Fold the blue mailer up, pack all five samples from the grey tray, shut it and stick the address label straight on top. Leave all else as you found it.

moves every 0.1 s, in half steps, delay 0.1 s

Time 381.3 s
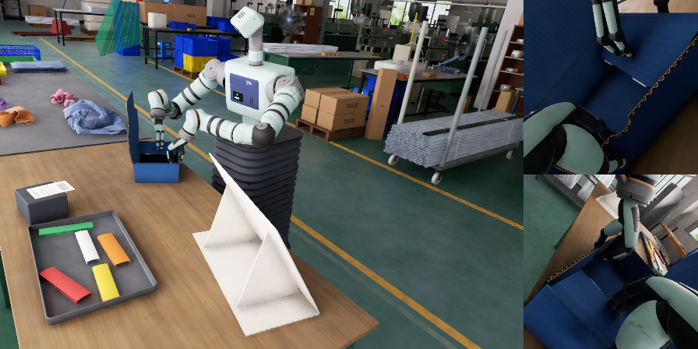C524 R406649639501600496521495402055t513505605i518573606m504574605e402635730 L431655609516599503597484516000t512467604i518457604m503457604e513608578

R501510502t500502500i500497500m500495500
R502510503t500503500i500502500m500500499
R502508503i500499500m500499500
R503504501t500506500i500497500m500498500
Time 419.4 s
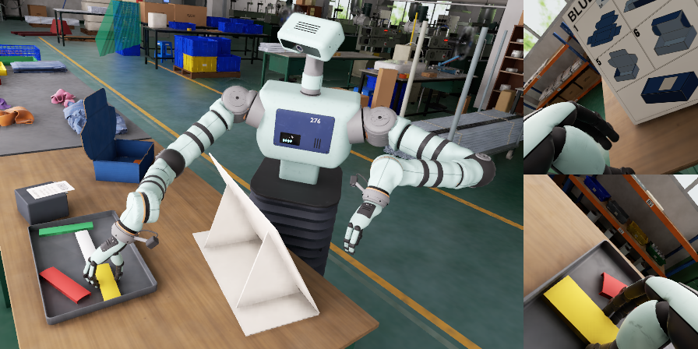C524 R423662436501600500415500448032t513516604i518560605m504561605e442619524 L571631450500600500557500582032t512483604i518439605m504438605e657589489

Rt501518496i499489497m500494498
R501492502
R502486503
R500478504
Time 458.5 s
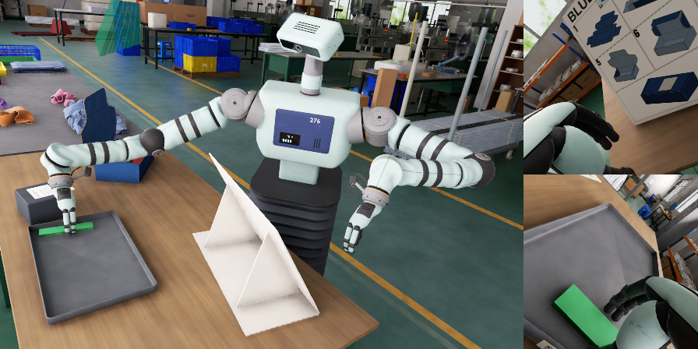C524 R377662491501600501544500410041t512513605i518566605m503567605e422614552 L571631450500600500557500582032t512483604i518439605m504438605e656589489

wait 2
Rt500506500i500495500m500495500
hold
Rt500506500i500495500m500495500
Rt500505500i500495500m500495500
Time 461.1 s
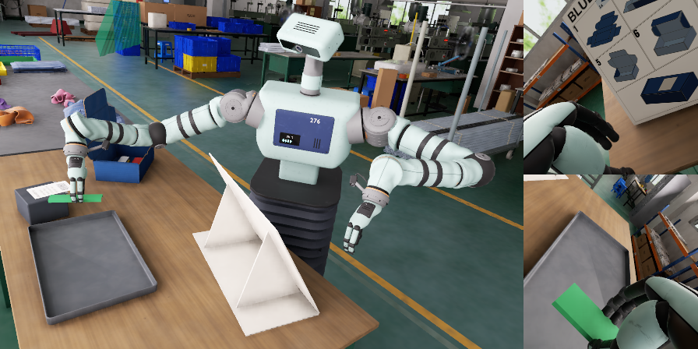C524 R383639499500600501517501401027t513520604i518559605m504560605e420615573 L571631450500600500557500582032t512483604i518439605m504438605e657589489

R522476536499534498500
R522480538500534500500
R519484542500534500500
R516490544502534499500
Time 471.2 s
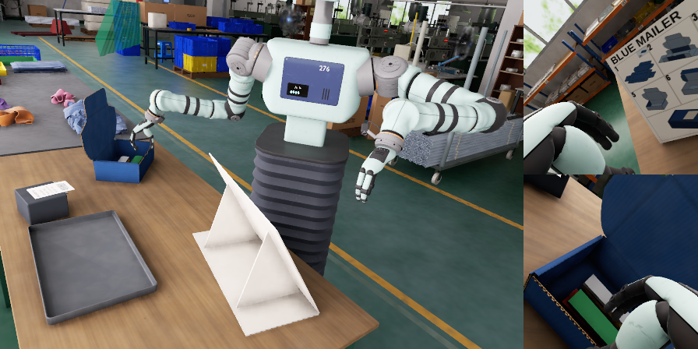C524 R399638602514599500401514494043t513511604i518568605m504568605e483601632 L571595450500600500557500582032t512483604i518439605m504438605e654552494

L501490502
hold
hold
hold
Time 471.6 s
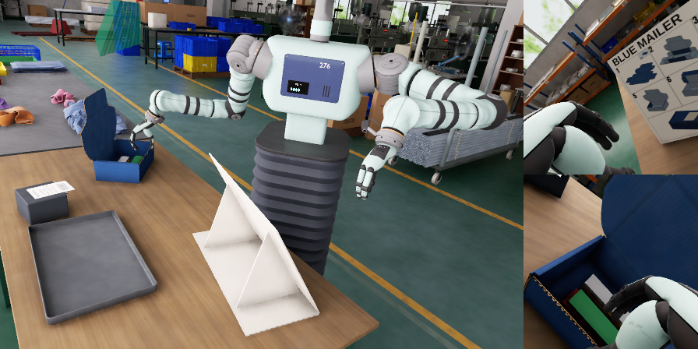C524 R399639602514599500401514494043t513511604i518568605m504568605e483599631 L571594450500600500557500582032t512483604i518439605m504438605e654550495

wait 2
R500496496 B499500499
R501496493500498500500 B498499498
R501496490 B498498497
R502496487 B497498497
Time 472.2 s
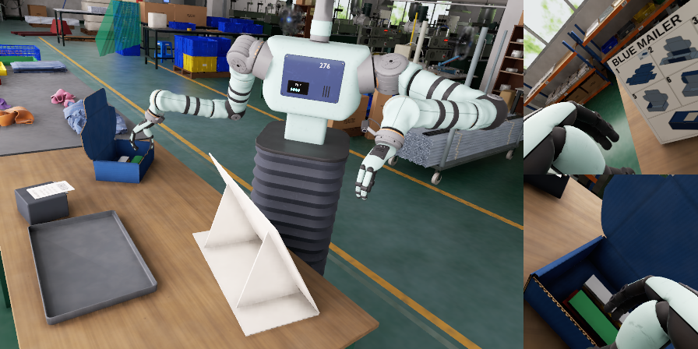C524 R399638601514599500401514494043t513511604i518568605m504568605e483600632 L571594450500600500557500582032t512483604i518439605m504438605e654550495

R501498481500498500500 B496498496
R502498478 B496497495
R502496476500498500500 B495496494
R502496471500496500500 B494496493
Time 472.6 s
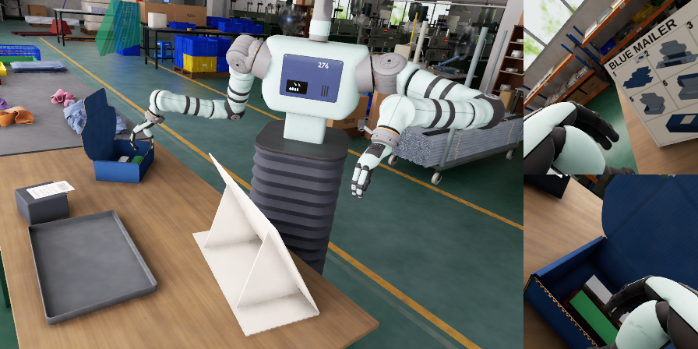C524 R399638601514599500401514494043t513511604i518568605m504568605e482601633 L569594452500600500558500581032t512483604i518439605m504438605e652550495

R503498469 B493496492
R505498468500496500500 B493495491
R505498463 B492494490
R503498460499496498500 B491494490
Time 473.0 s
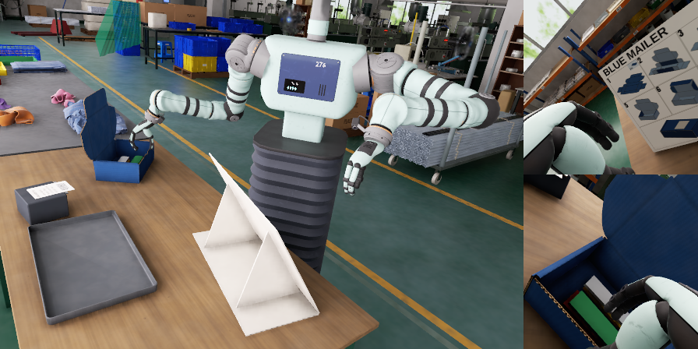C524 R399638601514599501401514494043t513511604i518568605m504568605e481602635 L564594455500600500560500580032t512483604i518439605m504438605e649550496

R503498457497496499500 B491494490
R505496456498496501500 B490494489
R505496451500494500500 B489493488
R505496451500494500500 B489493487
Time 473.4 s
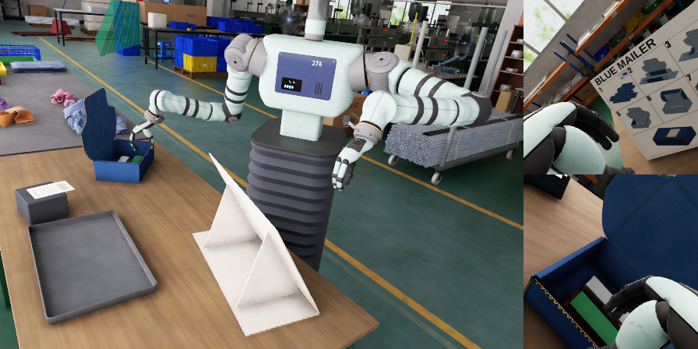C524 R399638601514599500401514494043t513511604i518568605m504568605e479605638 L559594459500600500563500578032t512483604i518439605m504438605e645550497

R504496450500494500500 B489493487
R506498446500494500500 B488492486
R506498442500494500500 B488492486
R504496442500494500500 B488492486
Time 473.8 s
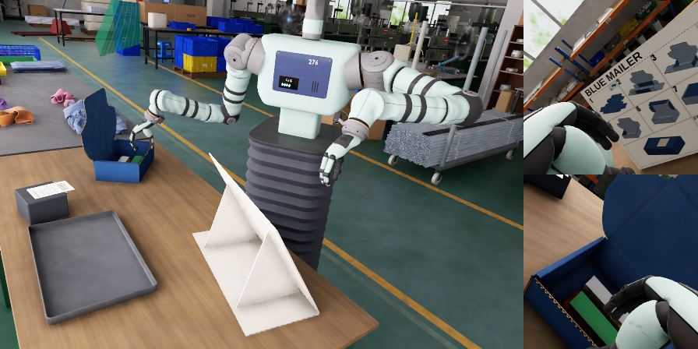C524 R399638601514599501401514493043t513511604i518568605m504568605e477608640 L552594464500600500566500575032t512483604i518439605m504438605e640550499

R506496442498494501500 B487492485
R507498439498494501500 B487491484
R507498439499494498500 B487491484
R506498437499494498500 B486491484
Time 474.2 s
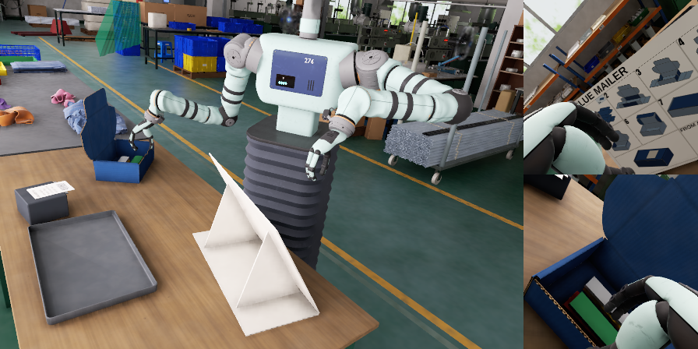C524 R399638601514599501401514493043t513511604i518568605m504568605e475611642 L545594471500600500569500572032t512483604i518439605m504438605e634550501

R508496436500494500500 B486491484
R508496436500494500500 B486491484
R508496436500492500500 B486491484
R508496436498492501500 B485491484
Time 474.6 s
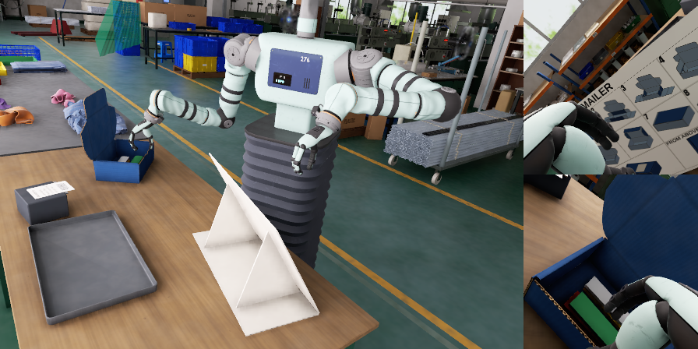C524 R399638600514599501401514494043t513511604i518568605m504568605e473614643 L537594478500600500573500569032t512483604i518439605m504438605e628550504

R507496434498494501500 B485491484
R507496434500494500500 B486491484
R506498437500494500500 B486491484
R508498436498494501500 B486491483
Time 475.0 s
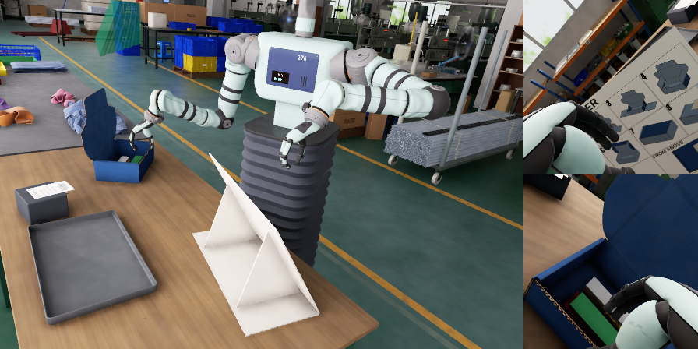C524 R399638600514599501401514494043t513511604i518568605m504568605e471615645 L530594486500600500576500565032t512483604i518439605m504438605e622550508

R508496436498492501500 B487491484
R507496439500492500500 B487491484
R507498439500494500500e486496467 B486491484
R508496441498494501500 B486492485
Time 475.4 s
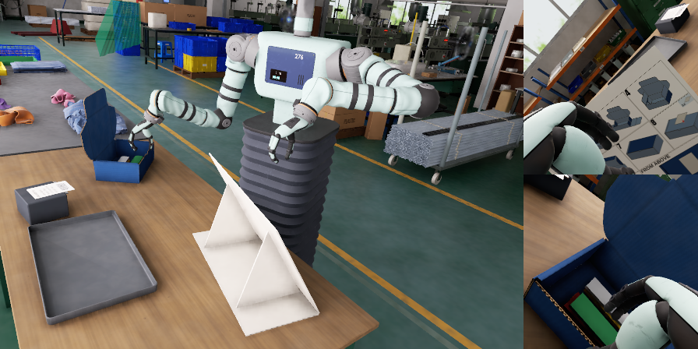C524 R398638600514599501401514493043t513511604i518568605m504568605e469616647 L523594494500600500579500561032t512483604i518439605m504438605e616550511

R507496443498494501500 B487492486
R507496443499494498500 B488492486
R505496444499494498500 B488492486
R505498447500494500500 B488492486
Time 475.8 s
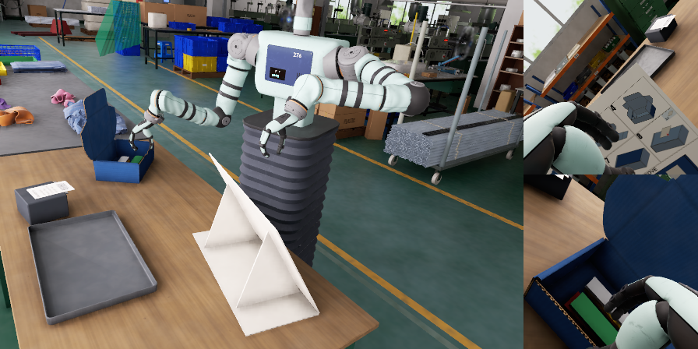C524 R399638600514599501401514493043t513511604i518568605m504568605e468615649 L517594502500600500582500557032t512483604i518439605m504438605e611550514

R507498450498494501500 B489493487
R506496453498496501500 B490493488
R506496453500496500500 B490493488
R505498456500496500500 B490494489
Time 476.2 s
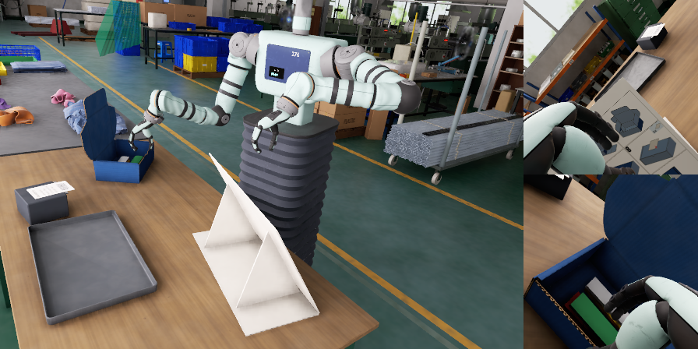C524 R398638600514599500401514493043t513511604i518568605m504568605e467613651 L512594509500600500584500554032t512483604i518439605m504438605e606550518

R505498460498496501500e487494482 B491494490
R505496463498496501500 B492494490
R504496466500496500500 B492495491
R503496469500496500500 B493496492
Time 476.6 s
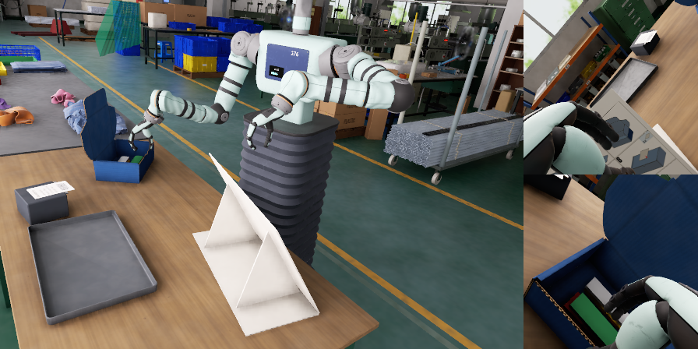C524 R398638600514599500401514494043t513511604i518568605m504568605e465612653 L508594514500600500586500551032t512483604i518439605m504438605e602550520

R505498472 B494496492
R504496475498496501500 B494496493
R503496477 B495497494
R502498483500498500500 B496497495
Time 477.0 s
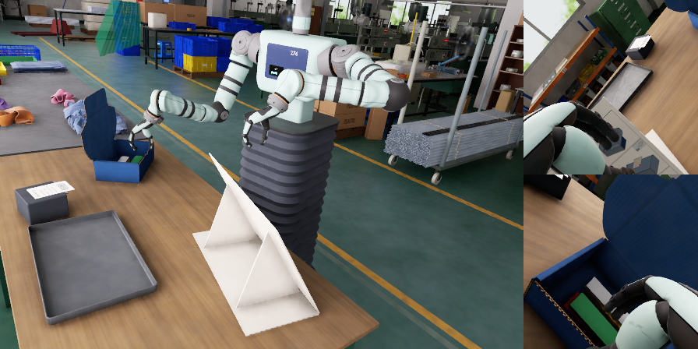C524 R398638600514599500401514493043t513511604i518568605m504568605e465611654 L506594519500600500587500549032t512483604i518439605m504438605e600550522

R501498486 B496497496
R501496490 B497498497
R503496494 B498499498
R502498495
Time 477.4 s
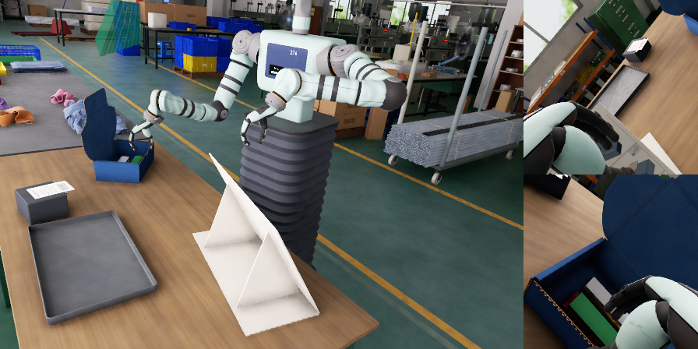C524 R398638600514599501401514494043t513511604i518568605m504568605e465610655 L504594521500600500588500548032t512483604i518439605m504438605e599550524

R503498501 B499500499
R507496505 B500499498
R512496500500498500500 B502498496
R514498492500496500500 B503497493
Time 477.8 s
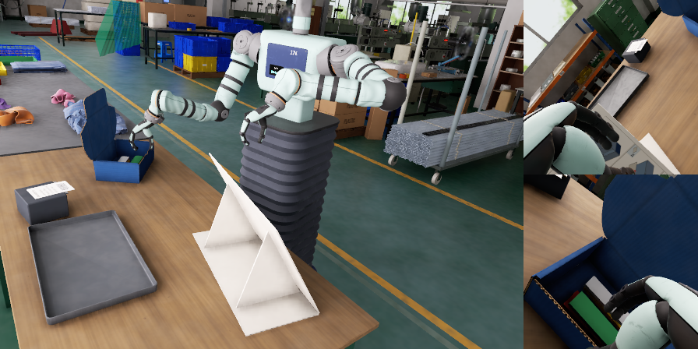C524 R399638601514599500401514494043t513511604i518568605m504568605e465610655 L504594522500600500588500547032t512483604i518439605m504438605e598550524

R515500482500496500500 B503495490
R521500477499496498500 B504493488
R528498473499494498500 B506492485
R531496469500492500500e508500489 B507492483
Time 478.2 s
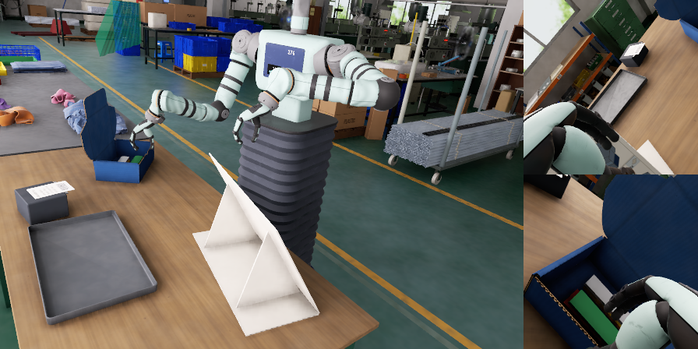C524 R399638601514599501401514494043t513511604i518568605m504568605e465610656 L498594523500600500589500545032t512483604i518439605m504438605e592550522

R532498464500492500500 B507491481
R537498459500492500500 B507489480
R539496460498492501500 B507489479
R539496460497492499500 B508489478
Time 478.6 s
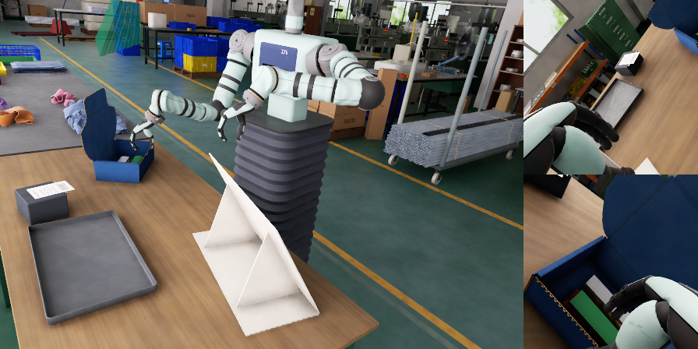C524 R399638601514599501401514494043t513511604i518568605m504568605e464610657 L486594526500600500592500540032t512483604i518439605m504438605e580550520

R541498459499490498500 B508489477
R540498457500490500500 B508489478
R539498460500492500500 B508489479
R538498462500492500500e508496486 B507489480
